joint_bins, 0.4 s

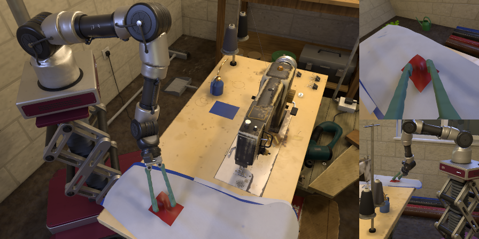R joints 31 73 -20 116 -149 42 28, 297 -504 30, 1 -77 -64, -100 -1 0, 41. Torso joints 281. Camera 264 -966 856, 16 70 -70, 96 -28 -5

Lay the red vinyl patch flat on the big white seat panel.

127 113 126 138 126 124 124 112 128
